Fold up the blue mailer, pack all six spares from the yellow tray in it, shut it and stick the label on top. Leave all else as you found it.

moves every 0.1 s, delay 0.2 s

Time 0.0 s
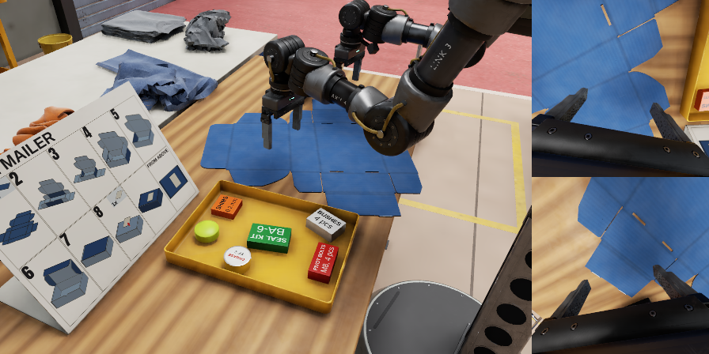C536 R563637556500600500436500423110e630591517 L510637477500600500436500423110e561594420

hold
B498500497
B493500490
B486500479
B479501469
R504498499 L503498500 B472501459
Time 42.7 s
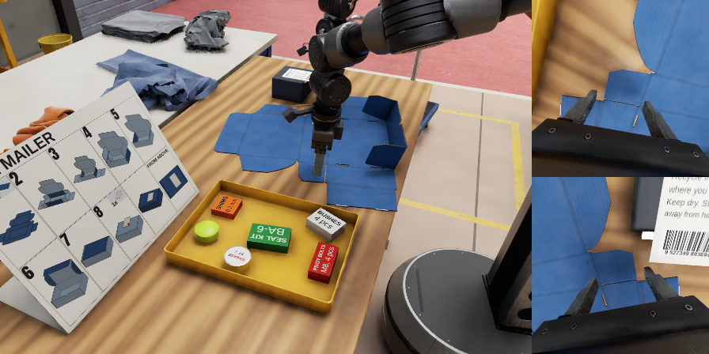C536 R546648555494600495515506599080e593543582 L532648464496600507515493599080e557544413

R502518496 L500519503
R501516498 L500517504
R500512498 L501513504
R499507494 L502507507500500500500
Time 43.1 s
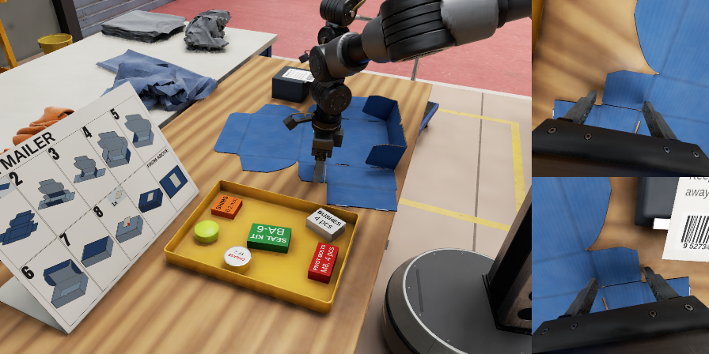C536 R547654552494600495516506599080e593547580 L532654465496600507516494598080e558548415

R499503491 L502504509
R499503490 L502504511
R499503493498500501500 L502503509
R499499494496500501500e501497505 L502499509505500499500
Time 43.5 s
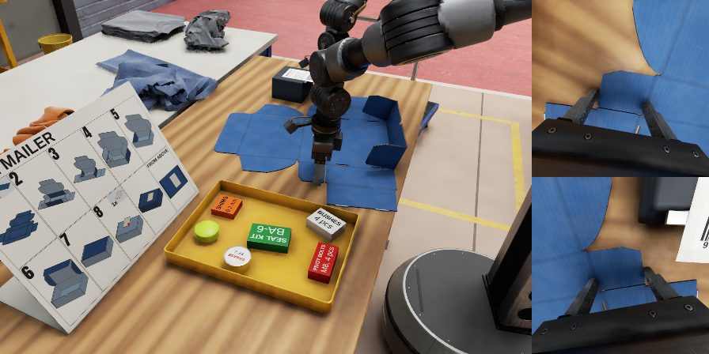C536 R547657551494600496516505599080e593549577 L533657466495600506516495599081e559551419

R499494494492500502500e504494514 L502494509509500499500
R500489494487500503500 L502488508514500499500
R500483493483500505500 L502483508518500499500
R500479492480500506500 L502479508521500499500
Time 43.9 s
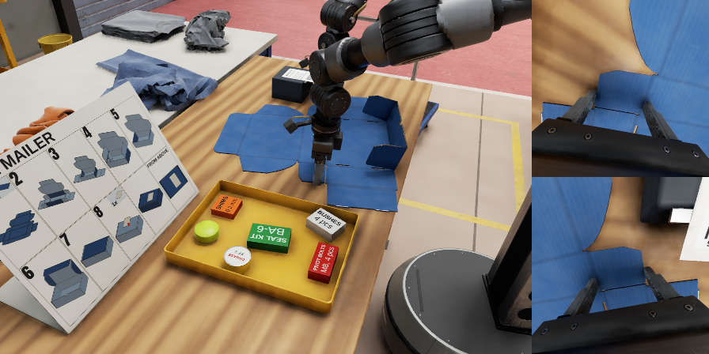C536 R547656551493599493516508598081e595548582 L533656467496599509516492598082e558550414

R498476491478500507500 L502477508523499500500
R497475489478501507500 L502475511523499500500
R497474486479501507500 L503473514522499500500
R496472480481501506500 L503472520520499500500
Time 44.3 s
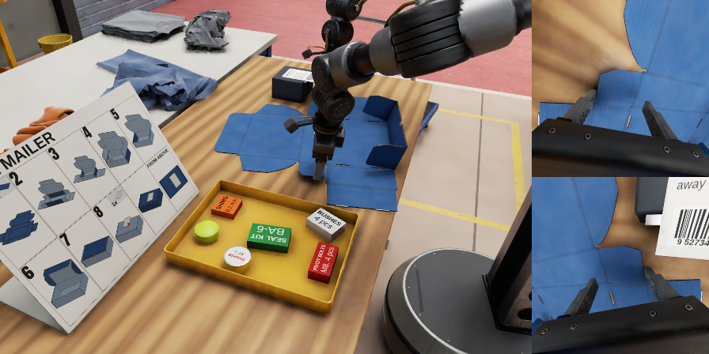C536 R547649551487595473516529594081e601546593 L533649467496595530515471595082e559549400

R495474474483501505500 L504474525518499500500
R493481466486500504500 L505480532515500499500
R493491462487500503500 L505490537513500498500
R492501460488499502500 L505500540512500497500
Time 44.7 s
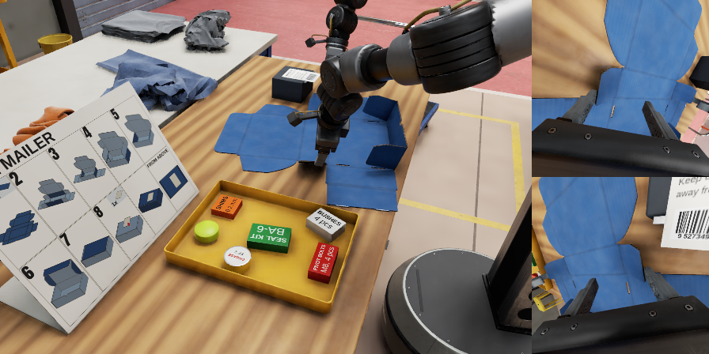C536 R546638547479586454515549586081e608545603 L533638471494586550514451586081e562548387

R493513462488499501500 L505512539512500497500e502520514
R493523465489499500500 L504523536511501497500
R494531471489500500500 L504532530509501496500
R490516475488501502500 L500516528511500498500
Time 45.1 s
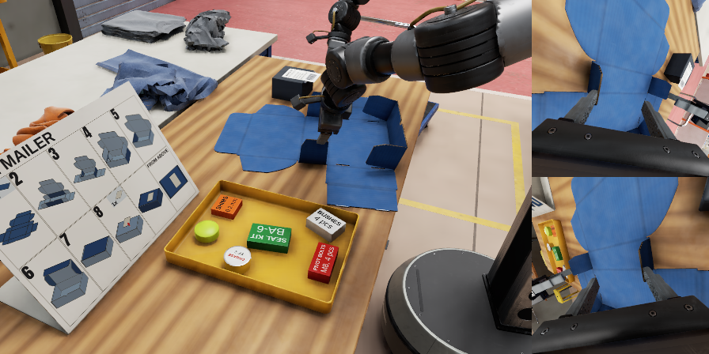C536 R545633533476579444512560579080e607550599 L537633484495579562513439578080e562552392

R498512482489500502500 L505511519511500499500
R503510487491500502500 L507510512510500500500
R502511491494500502500 L504510508507500500500
R498511495 L500510504
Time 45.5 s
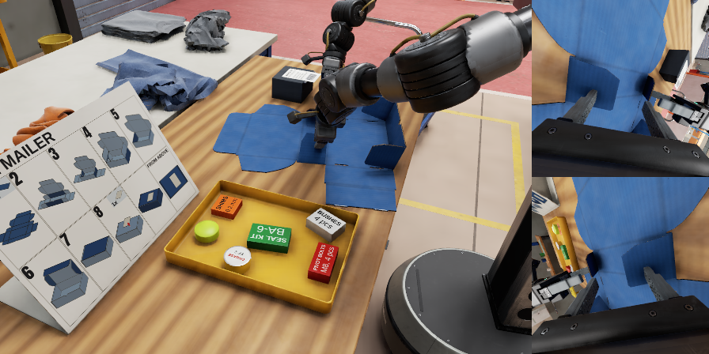C536 R542641524476570433512571569080e607559595 L537641494498570572511429569080e565561396

R497507498 L498506503
R499491502506500499500 L499492499493499501500
R503475508514500497500 L501476492485500502500
R512466520522499495500e487449512 L507465477478501502500
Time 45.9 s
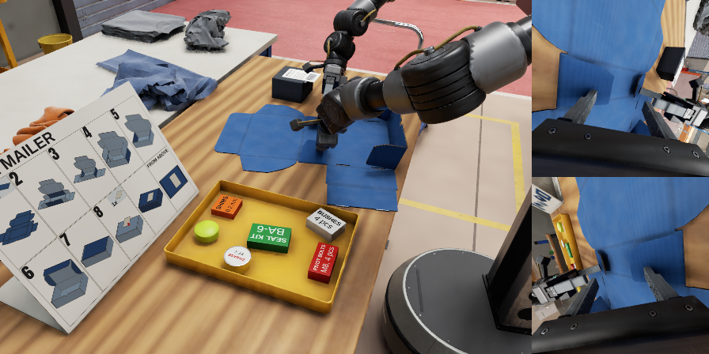C536 R542644522475567430511574567080e608562593 L537644496498567575511426566080e566564397

R523468534526498492500e488443512 L513466461473502500500
R536478548527497489500e493447512 L520477443471503498500
R545490556527496487500 L525491431471504496500
R549506560524496488500 L528506428474504496500
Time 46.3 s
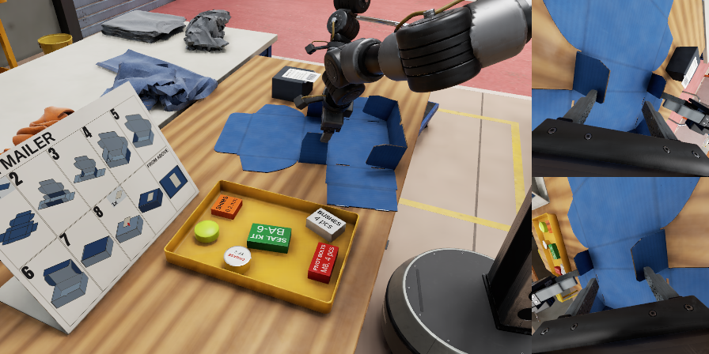C536 R548632531482586453514550585080e603540599 L541632486497586551513450585080e559544396

R548516558520497491500 L527516431478503497500
R547528556516499494500 L526528434482502499500e504501484
R543533550513500496500 L524535437485500501500e507509481
R539531543511500497500 L522533446488500501500e508513482
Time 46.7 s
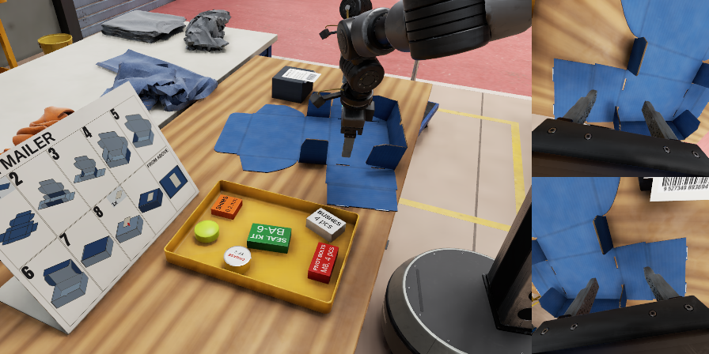C536 R566635553496598480516521597080e607535605 L551635459502598521516479596080e559538390

R531523533508500498500 L518525458491500501500e507511486
R519512520505500499500 L511515475
R508505508
hold
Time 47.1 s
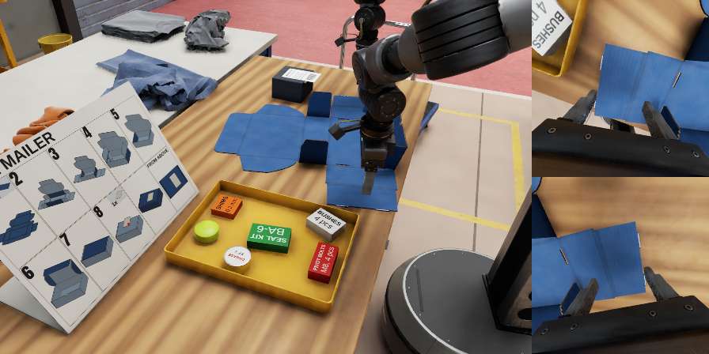C536 R580646569499600493516507598080e613538610 L559647439501600507516493599080e562543384

hold
hold
hold
hold
